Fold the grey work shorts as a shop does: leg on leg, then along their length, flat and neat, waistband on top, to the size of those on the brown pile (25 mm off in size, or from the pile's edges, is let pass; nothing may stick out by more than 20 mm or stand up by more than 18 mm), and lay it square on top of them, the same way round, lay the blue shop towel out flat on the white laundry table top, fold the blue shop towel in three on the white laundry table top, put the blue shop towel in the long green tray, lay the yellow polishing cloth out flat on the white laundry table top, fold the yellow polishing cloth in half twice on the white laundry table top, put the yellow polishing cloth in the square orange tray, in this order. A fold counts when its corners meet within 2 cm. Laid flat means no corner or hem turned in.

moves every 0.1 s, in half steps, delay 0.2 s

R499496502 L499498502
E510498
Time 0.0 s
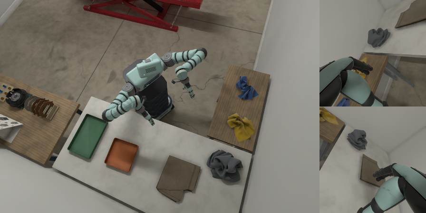C568 R447811345500600499563500422081t513490603i518589604m503589605e372808354 L522827401501600502435499576080t513510603i518411604m503410605e552804476

E534491
L499496504 E567483
E598475
E619470
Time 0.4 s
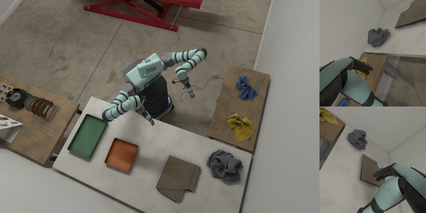C568 R447811345500600499563500422081t513490603i518589604m503589605e372808354 L522827401501600502435499576080t513510603i518411604m503410605e552804476

E624469
E611472
E583479
E548488
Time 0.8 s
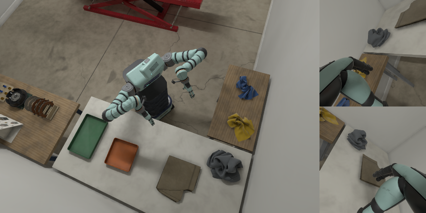C568 R447811345500600499563500422081t513490603i518589604m503589605e372808354 L522827401501600502435499576080t513510603i518411604m503410605e552804476

hold
hold
hold
hold
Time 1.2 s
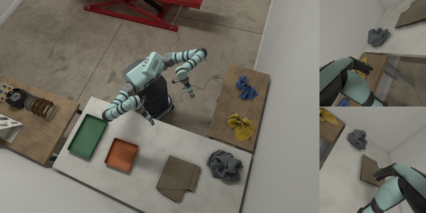C568 R447811345500600499563500422081t513490603i518589604m503589605e372808354 L522827401501600502435499576080t513510603i518411604m503410605e552804476

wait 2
E497500
E482500
E456500
E425500
E396500
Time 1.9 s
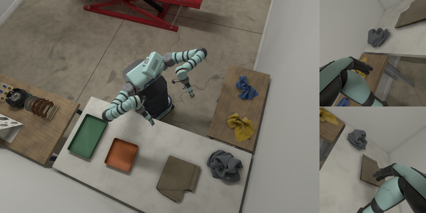C568 R447811345500600499563500422081t513490603i518589604m503589605e372808354 L522827401501600502435499576080t513510603i518411604m503410605e552804476

E371500
E354500
E346500
E348500
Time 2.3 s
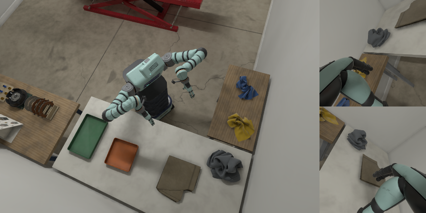C568 R447811345500600499563500422081t513490603i518589604m503589605e372808354 L522827401501600502435499576080t513510603i518411604m503410605e552804476

E359500
R499498504 E378500
E405500
E438500
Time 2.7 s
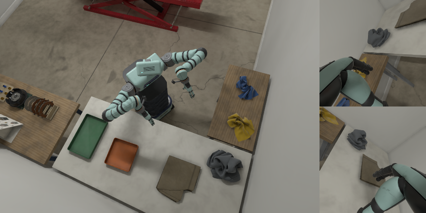C568 R447811345500600499563500422081t513490603i518589604m503589605e372808354 L522827401501600502435499576080t513510603i518411604m503410605e552804476

hold
hold
hold
hold
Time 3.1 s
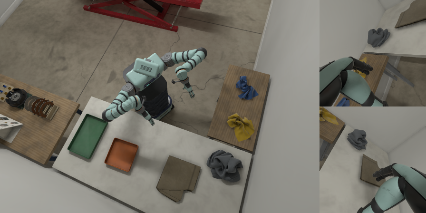C568 R447811345500600499563500422081t513490603i518589604m503589605e372808354 L521827401501600502435499576080t513510603i518411604m503410605e552804476

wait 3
E506500
E525501
E555502
E587503
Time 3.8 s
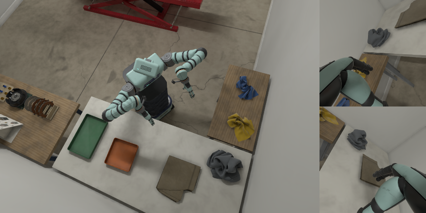C568 R447811345500600499563500422081t513490603i518589604m503589605e372808354 L522827401501600502435499576080t513510603i518411604m503410605e552804476

E615504
E636505
E649505
E651506
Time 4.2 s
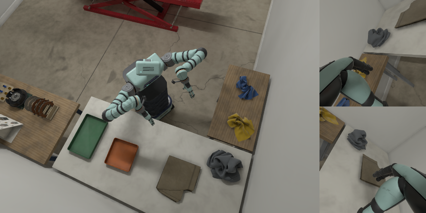C568 R447811345500600499563500422081t513490603i518589604m503589605e372808354 L522827401501600502435499576080t513510603i518411604m503410605e552804476

E642505
E624505
E598503
E565502
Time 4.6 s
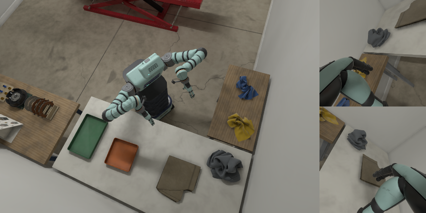C568 R447811345500600499563500422081t513490603i518589604m503589605e372808354 L522827401501600502435499576080t513510603i518411604m503410605e552804476

hold
hold
hold
hold
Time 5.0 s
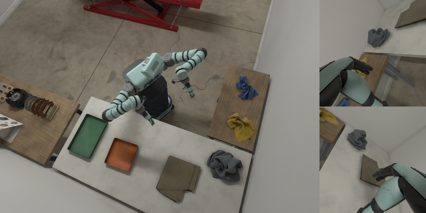C568 R447811345500600499563500422081t513490603i518589604m503589605e372808354 L522827401501600502435499576080t513510603i518411604m503410605e552804476

hold
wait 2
B502502498
B506507490
B512513480
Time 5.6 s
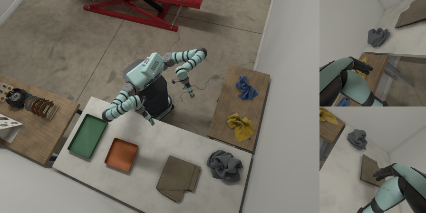C568 R447811345500600499563500422081t513490603i518589604m503589605e372808354 L521827401501600502435499576080t513510603i518411604m503410605e552804476

B519520470
B526527461
B531533452
B536537444
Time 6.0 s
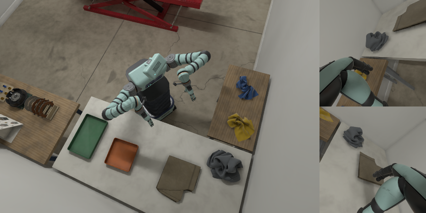C568 R446811343500600499557499418081t513490603i518589604m503589605e373808357 L525826393501600502441499581080t513510603i518411604m503410605e560805467

B541541439
B544544434
B546546430
B547547429
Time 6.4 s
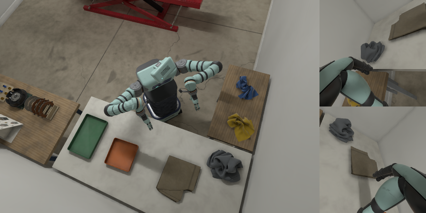C568 R446811338500600499542499409081t513490603i518589604m503589605e375808364 L532826373501600502456499590080t513510603i518411604m503410605e578804442

B547547429
B547546431
B544543435
B541541439
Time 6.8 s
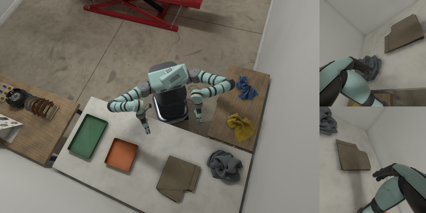C568 R444811332499600499521500402081t513490603i518589604m503589605e380808373 L536827347501600502477499597080t513510603i518411604m503410605e595804404

B536537445
B531532452
B526526460
B519520470
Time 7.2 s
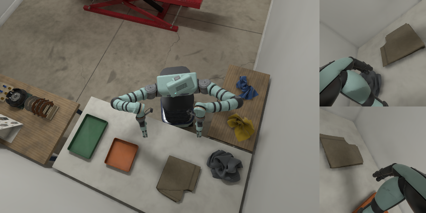C568 R442811327499600500503500400081t513490603i518589604m503589605e386808379 L535827325502600502495498600080t513510603i518411604m503410605e603804369

B513514480
B506507490
hold
hold
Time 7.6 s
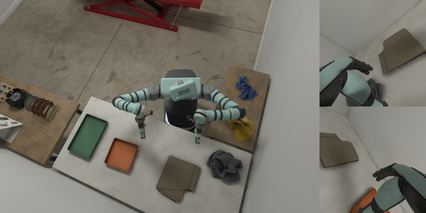C568 R440811325499600500494500400081t513490603i518589604m503589605e389808382 L532827316502600501504498600080t513510603i518411604m503410605e605804351

hold
hold
hold
hold
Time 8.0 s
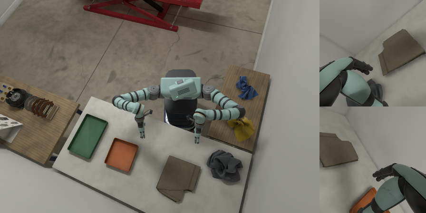C568 R439811325499600500494499400081t513490603i518589604m503589605e390808382 L532826316502600501504499600080t513510603i518411604m503410605e605804350

hold
hold
hold
L516512497500494500500t500499500i500501500m500501500
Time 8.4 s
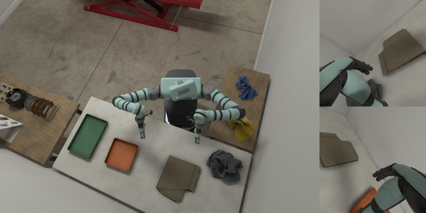C568 R439811325499600500494500400081t513490603i518589604m503589605e390808382 L532827316502600501504499600080t513510603i518411604m503410605e605804350

L533528490500488500500t500494501i500506501m500507500
L549540484500484500500t500488501i500511501m500512500
L561550480500480500500t500485501i500514501m500512500
L563556480500478500500t500488500i500512500m500512500
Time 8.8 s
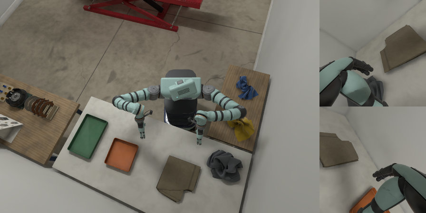C568 R439811325499600500494500400081t513490603i518589604m503589605e390808382 L536831314502600501498499600079t513506604i518415605m503415605e607806351

L562560482500476500500t500498500i500499500m500501500
L561560480500476500500t500490500i500506500m500505500
L557560479500478500500t500497500i500502500m500502500
L557560479499478497500t500496500m500505500
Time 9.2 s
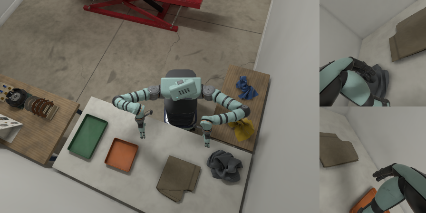C568 R439811325499600500494500400081t513490603i518589604m503589605e390808382 L550845308501600502480498598057t513495605i518425606m503425605e616813355

L559558479499476497500t500499500m500501500
L561554482500476500500t501485498i500509499m500505499
L562554484500478500500t500499500i500501500m500502500
L562554484498478499500t500497500i500503500m500503500
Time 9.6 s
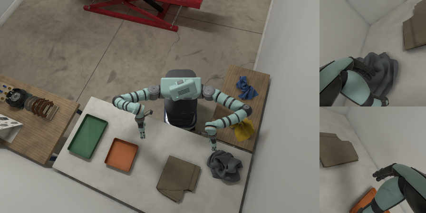C568 R439811325499600500494500400081t513490603i518589604m503589605e390808382 L563859303501600502463498593047t513489605i518429606m504429605e622819358

L560550484498478499500t499507500i500498500m500500501
L546538488500482500500
L530526493500488500500
L516512497498494499500
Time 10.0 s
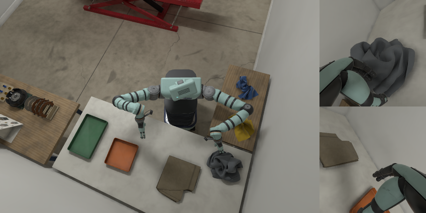C568 R439811325499600500494500400081t513490603i518589604m503589605e390808382 L576871298501600502448498586042t513487604i518433605m504432606e627825361

L504500501m500500499
hold
hold
hold
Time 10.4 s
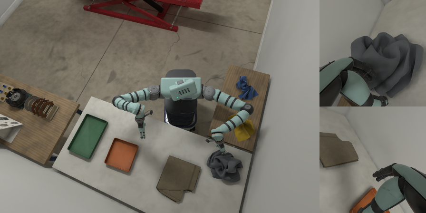C568 R439811325499600500494500400081t513490603i518589604m503589605e390808382 L579873297501600502445499583045t512489604i518432605m504432605e628826362

hold
L499494502
hold
L499494504
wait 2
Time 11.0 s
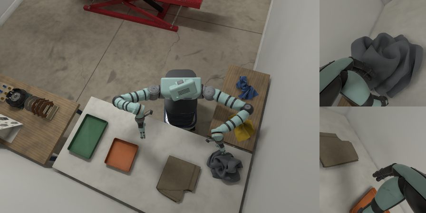C568 R439811325499600500494500400081t513490603i518589604m503589605e390808382 L579873297501600502445499583045t512489604i518432605m504432605e628826362

hold
L502514501t500499500m500501500
L502532501t501491500i500506500m500502500
L502546501t500497500i500502500
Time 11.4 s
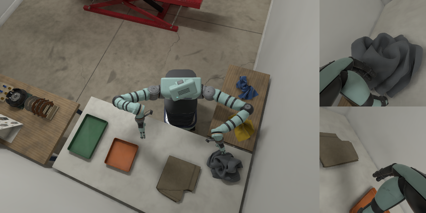C568 R439811325499600500494500400081t513490603i518589604m503589605e390808382 L578873297501600502445499583045t512489604i518432605m504432605e628826362

L504552501t500494500i500504500m500502500
L502544501t500501500i500501500m500502500
L500532500
L499524502i500499500
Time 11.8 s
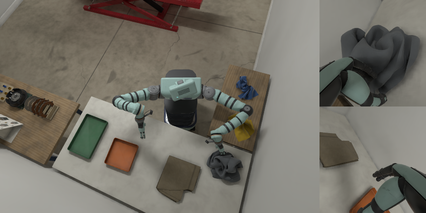C568 R439811325499600500494500400081t513490603i518589604m503589605e390808382 L579884297501600502445499583036t513484604i518436605m504434605e628830361

L499518504
L499512504t500501500
L501508503
L501506503
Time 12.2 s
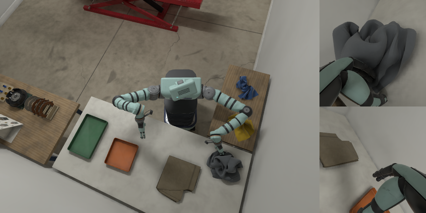C568 R439811325499600500494500400081t513490603i518589604m503589605e390808382 L579890297501600502445499583037t513485604i518436605m504435605e628833360

hold
Lm500500501
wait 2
L499500502t500499500i500501500m500501500
L499498502t500495500i500505500m500505500
hold
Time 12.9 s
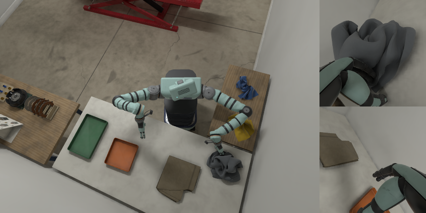C568 R439811325499600500494500400081t513490603i518589604m503589605e390808382 L579891297501600501445499583038t513486604i518436605m504435605e628833360

L501498503t500496500i500505500m500505500
Lt500496500i500505500m500505500
Li500505500m500505500
Lt500496500i500505500m500505500
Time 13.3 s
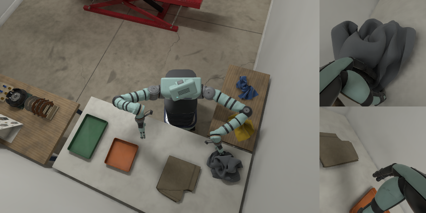C568 R439811325499600500494500400081t513490603i518589604m503589605e390808382 L579891297501600501445499583028t513481604i518440605m504440605e628833360

Lt500496500i500505500m500505500
Lt500496500i500505500m500505500
L499498502t500496500i500506500m500505500
Lt500496500i500506500m500505500
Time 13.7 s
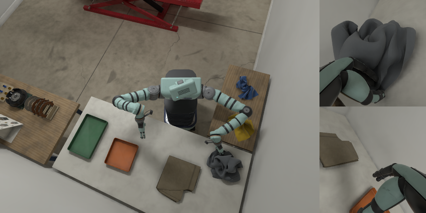C568 R439811325499600500494500400081t513490603i518589604m503589605e390808382 L579891297501600502445499583018t513477604i518446606m504446605e628833360

Lt500496500i500506500m500505500
Lt500496500i500506500m500505500
Lt500496500i500507500m500505500
Lt499496500i500507499m500505500
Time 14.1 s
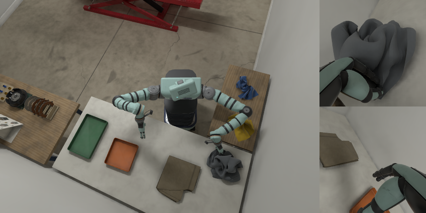C568 R439811325499600500494500400081t513490603i518589604m503589605e390808382 L579891297501600502445499583007t513472604i518452606m504452605e628833360

L499496502t499495500i500507498m500505500
L499490502t500495500m500506500
L499482504t500494500
L499470504t500494499
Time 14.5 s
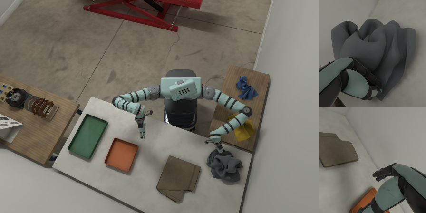C568 R439811325499600500494500400081t513490603i518589604m503589605e390808382 L579890297501600502445499583000t513468605i518460605m504458606e628833360

L497460503t500492499m500502499
L492456506i499501500m500503499
L489450507497502497500t502481492i498510496m501507496
L487446506495504496500t504470484i497519490m501511493
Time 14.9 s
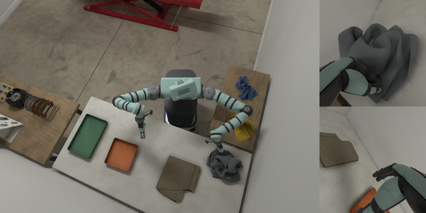C568 R439811325499600500494500400081t513490603i518589604m503589605e390808382 L578884297501600502445499583000t512466606i518459605m504460606e628831361

L486442506493506496500t500499499i501500500m499498499
L482438503491506495500i501499500
L480432502491506495500t501499500i500501500
L478428503494506494500t502483493i498511495m500504497
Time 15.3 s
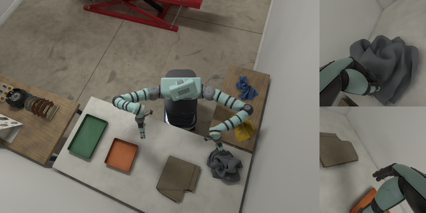C568 R439811325499600500494500400081t513490603i518589604m503589605e390808382 L576872298503600497448504585000t512464605i518458605m504460605e627827361

L476432503493504496500t503480491i498514494m501506496
L480446502495504496500t503483493i499512495m501505497
L487462502497504497500t504482492i499514494m501505497
L493480502t503485493i498512495
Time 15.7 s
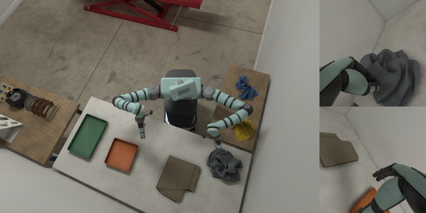C568 R439811325499600500494500400081t513490603i518589604m503589605e390808382 L571858298507599491451511587000t511461604i517458605m504459605e625822360

Lt500502500i497499500m499500500
Lt502499499i499502499m500501499
Lt504488495i500508496m500505497
Lt505480491i499513494m501508496
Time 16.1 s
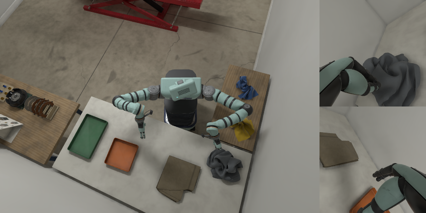C568 R439811325499600500494500400081t513490603i518589604m503589605e390808382 L570854298508599490453513587000t510461603i517461605m503458605e624820359

Lt506478489i499513493m501509495
Lt505484493i499509496m501507497
Lt504488495i499506497m501506497
Lt503499500i499500500m500502499
Lt502501500i499499500
Lt504492497i500504498m500505498
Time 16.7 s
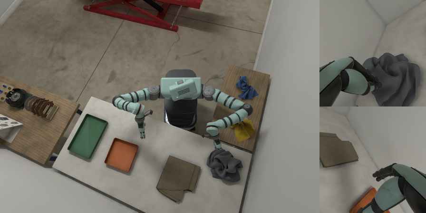C568 R439811325499600500494500400081t513490603i518589604m503589605e390808382 L570855298508599490453512587000t511459603i518462604m503458605e624820359

Lt504489496i500506497m501506497
Lt504488495i499506497
Lt503501501i500497501m501501499
Lt502503501
Lt504493498i500503499m500505498
Lt505484492i499510495m501508495
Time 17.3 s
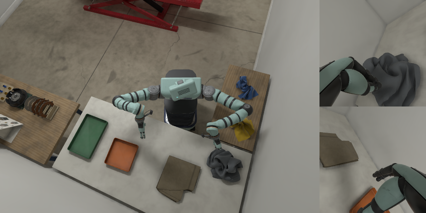C568 R439811325499600500494500400081t513490603i518589604m503589605e390808382 L570855298508599490453512587000t510459603i517462604m503457606e624820359

Lt504486493m501508496
Lt504491496i499506497m501506497
Lt505481491i499512494m500510495
Lt506480489i499513493m500510494
Lt505485493i499509496m501508496
Lt504493497i499503498m503505497
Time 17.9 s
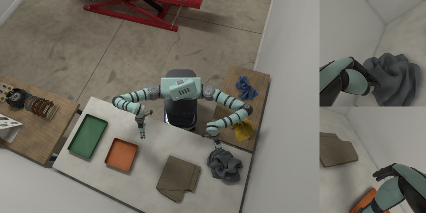C568 R439811325499600500494500400081t513490603i518589604m503589605e390808382 L570855298508599490453512587000t510458603i517462604m503457606e624820359

Lt502507502i500495502m502500500
Lt502506502m501501500
Lt505480489i498513493m501510494
Lt505481490i498513493m501510494
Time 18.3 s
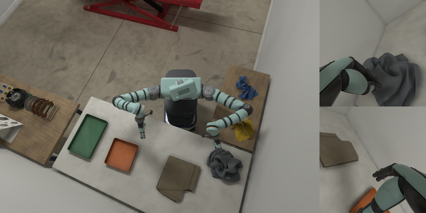C568 R439811325499600500494500400081t513490603i518589604m503589605e390808382 L570855298508599490453512587000t511458603i518461604m503457606e624820359

Lt504485493i499510495m501508496
Lt505483491i498510495m502509496
hold
Lt505488494i500507496m502507496
Lt502506503i500495502m502501500
L503502503500496500500t502510503i501492502m501497500
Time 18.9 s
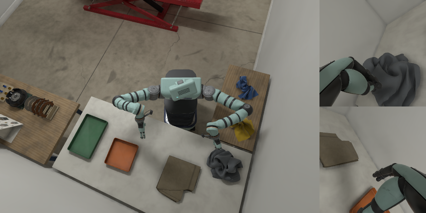C568 R439811325499600500494500400081t513490603i518589604m503589605e390808382 L570855298508599490453512587000t511456602i518464603m502458606e624820359

L510514501501492503500t503523505i501479505m500487502
L517526499505488504500t502532503i501466502m500472501
L523538499507482504500t502535502i502463501m500472500
L525546500506480506500t502526498i500477497m501483498
